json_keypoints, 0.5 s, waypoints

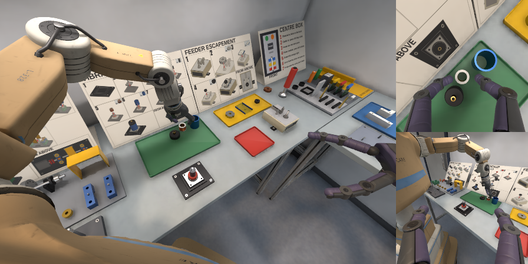R 369 -128 261, -16 95 -26, 99 15 -5, 126, tips 0 -74 146, 0 74 147. L 533 312 56, 36 7 -93, 20 -98 0, 42, tips 0 33 146, 0 -25 146. Base. Camera 93 33 549, 62 28 -74, 41 -91 0
{"right": {"points": [388.1, -241.9, 292.1, 296.8, -138.7, 264.6, 441.1, -116.5, 257.3], "thumb": [0.0, -74.4, 146.1], "index": [0.0, 73.6, 146.7]}, "left": {"points": [489.1, 303.1, 167.6, 538.9, 281.6, 56.2, 526.5, 341.8, 56.0], "thumb": [0.0, 32.9, 146.1], "index": [0.0, -25.2, 145.7]}, "base": [0.0, 0.0, 0.000]}

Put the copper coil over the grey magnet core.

{"right": {"points": [388.0, -242.3, 292.1, 296.7, -139.2, 264.6, 440.9, -116.9, 257.4]}, "left": {"points": [489.9, 303.5, 158.6, 540.8, 280.9, 47.5, 527.8, 344.1, 47.4], "thumb": [0.0, 30.9, 146.1], "index": [0.0, -30.2, 146.7]}, "base": [-0.1, 0.2, 0.000]}
